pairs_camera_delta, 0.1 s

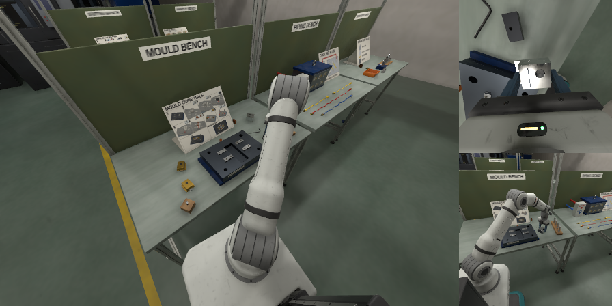R 257 -114 924, -1 69 73, 90 32 -29, 62. Base. Head -29 47. Camera 714, 0 -68 -73

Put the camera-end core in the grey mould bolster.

position x=-15 y=-6 z=-13 rotation rx=+0.0 ry=-6.6 rz=-6.8 grip=-10 | base forward=+0 left=+0 turn_left=+0.0 | head pan=+0.1 tilt=+0.1
